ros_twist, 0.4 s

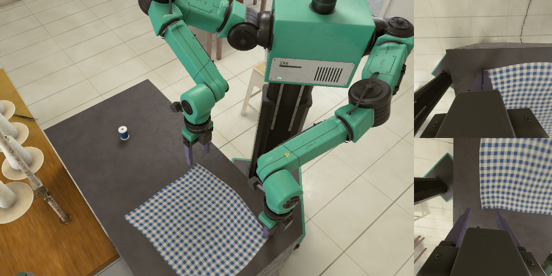R 324 -302 63, 0 -1 -100, 76 -65 0, 56. L 521 -87 13, 0 0 -100, 76 -65 0, 2. Camera 888 -207 872, -61 -7 -79, -12 99 0

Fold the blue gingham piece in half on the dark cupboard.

right_twist: {linear: {x: 0.013, y: 0.000, z: -0.031}, angular: {x: 0.00, y: 0.00, z: 0.00}}
right_gripper: {position: 0.034}
left_twist: {linear: {x: 0.000, y: 0.001, z: 0.000}, angular: {x: 0.00, y: 0.00, z: 0.00}}
left_gripper: {position: 0.000}
